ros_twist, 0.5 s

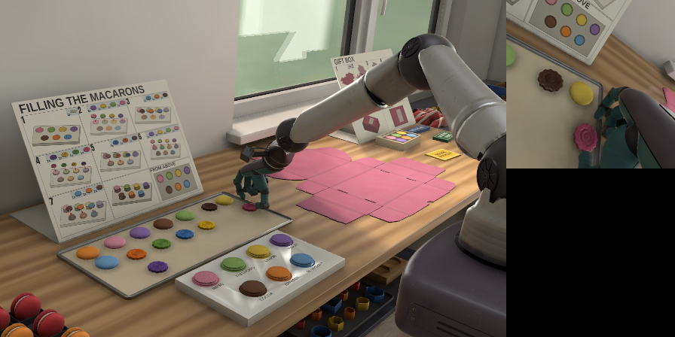R 708 -264 14, 0 0 -100, 97 -25 0, 29, tips 16 16 107, 16 78 107, 6 43 74, -10 40 66, -22 40 59. Camera -111 797 599, 57 -74 -34, -77 -63 7

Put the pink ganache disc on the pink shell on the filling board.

twist: {linear: {x: 0.000, y: 0.001, z: -0.023}, angular: {x: 0.00, y: 0.00, z: 0.00}}
gripper: {position: 0.029}
thumb: {thumb_x: 0.000, thumb_y: 0.000, thumb_z: 0.000}
index: {index_x: 0.000, index_y: 0.000, index_z: 0.000}
middle: {middle_x: 0.000, middle_y: 0.000, middle_z: 0.000}
ring: {ring_x: 0.000, ring_y: 0.000, ring_z: 0.000}
little: {little_x: 0.000, little_y: 0.000, little_z: 0.000}
